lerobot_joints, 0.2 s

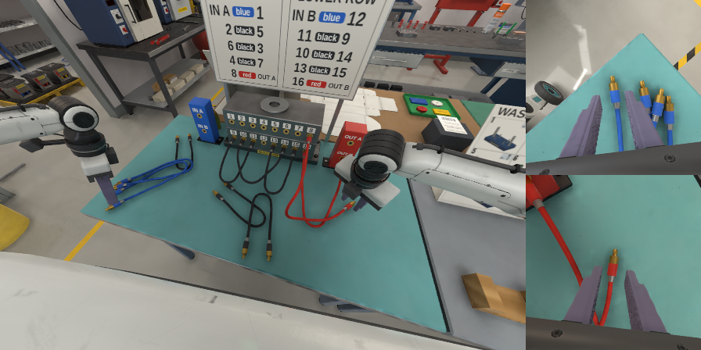R joints 73 41 -85 114 61 -98 117, 447 -202 904, 20 -21 -96, -71 -70 1, 33. L joints 108 79 -125 99 85 -90 160, 339 520 904, -25 20 -95, 64 77 -1, 34. Torso joints 402. Base. Head 10 52. Camera 144 13 1364, 61 11 -79, 17 -98 0
{"right_j1.pos": 73.4, "right_j2.pos": 40.8, "right_j3.pos": -85.1, "right_j4.pos": 114.2, "right_j5.pos": 61.2, "right_j6.pos": -98.0, "right_j7.pos": 117.3, "right_grip.pos": 26, "left_j1.pos": 108.4, "left_j2.pos": 78.9, "left_j3.pos": -125.3, "left_j4.pos": 98.8, "left_j5.pos": 84.8, "left_j6.pos": -89.7, "left_j7.pos": 160.0, "left_grip.pos": 26, "t1.pos": 402.3, "forward.pos": 0.0, "left.pos": 0.0, "turn_left.pos": 0.0, "pan.pos": 10.1, "tilt.pos": 51.9}

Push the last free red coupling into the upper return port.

{"right_j1.pos": 73.4, "right_j2.pos": 40.9, "right_j3.pos": -85.0, "right_j4.pos": 114.3, "right_j5.pos": 61.2, "right_j6.pos": -97.9, "right_j7.pos": 117.3, "right_grip.pos": 26, "left_j1.pos": 105.5, "left_j2.pos": 79.4, "left_j3.pos": -121.8, "left_j4.pos": 98.9, "left_j5.pos": 84.2, "left_j6.pos": -90.4, "left_j7.pos": 159.9, "left_grip.pos": 26, "t1.pos": 402.3, "forward.pos": 0.0, "left.pos": 0.0, "turn_left.pos": 0.0, "pan.pos": 10.0, "tilt.pos": 51.8}
